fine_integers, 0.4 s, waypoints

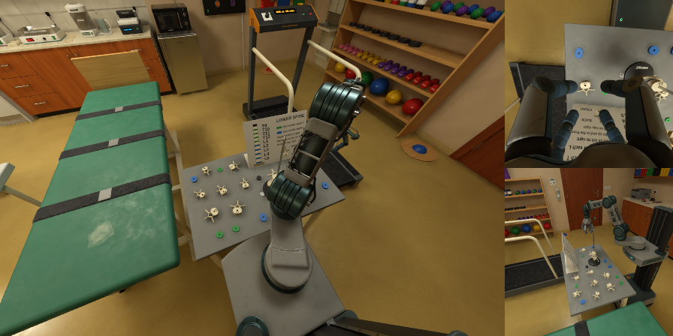R 426 -422 278, -1 1 -100, 66 75 0, 62, tips 0 -40 158, 41 0 157, 0 41 157, -41 0 157. Base. Head -22 52. Camera 10 135 855, 58 -23 -78, -37 -93 0
42590,-42249,27773,-11047,-29272,-81,6191,0,-4010,15760,4074,0,15735,0,4082,15736,-4065,0,15711,0,0,0,-3797,8993

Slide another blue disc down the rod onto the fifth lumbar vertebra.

37294,-47002,13054,-14930,-27677,-61,6220,0,-4022,15765,4071,0,15741,0,4163,15771,-4154,0,15768,0,-1,1,-3793,8993
